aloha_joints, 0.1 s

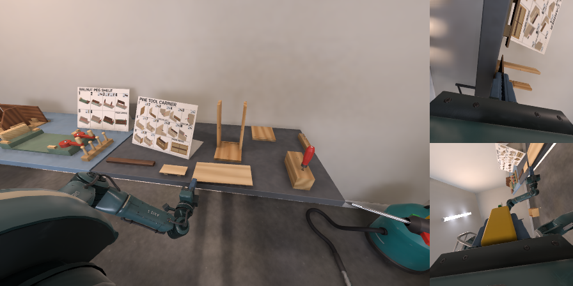R joints 52 85 -65 102 -2 74 -13, 377 -265 301, 1 100 0, 0 0 -100, 42. L joints 43 50 -104 93 -49 -83 43, 496 332 15, 96 29 0, 0 0 100, 3. Torso joints 433. Base. Head 26 34. Camera 109 38 559, 74 36 -56, 44 -90 0
[0.756, 0.880, -1.809, 1.627, -0.857, -1.456, 0.753, 0.03, 0.905, 1.491, -1.137, 1.779, -0.037, 1.283, -0.220, 0.38, 0.433, 0.000, 0.000, 0.000, 0.451, 0.599]

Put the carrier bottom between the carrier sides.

[0.756, 0.880, -1.809, 1.626, -0.857, -1.456, 0.753, 0.16, 0.905, 1.492, -1.137, 1.780, -0.035, 1.283, -0.221, 0.29, 0.433, 0.000, 0.000, 0.000, 0.452, 0.599]
